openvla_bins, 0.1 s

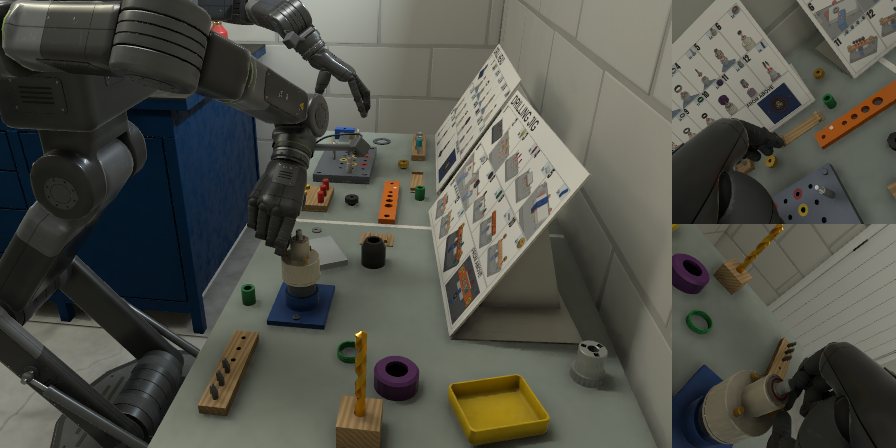R -85 45 859, -19 92 33, -8 32 -94, 0, tips 18 37 106, 19 54 108, 6 44 68, -10 41 60, -22 40 54. L 6 -258 1287, 1 89 46, -99 -5 12, 96, tips 15 12 123, 21 -106 124, 4 -106 125, -13 -107 122, -28 -104 102. Base. Camera 1334, -1 -89 -46

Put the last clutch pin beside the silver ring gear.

128 128 128 128 128 128 0 128 128 128 128 128 128 128 128 128 128 128 128 128 128 128 128 128 128 128 128 128 255 128 128 128 128 128 128 128 128 128 128 128 128 128 128 128 128 128 128
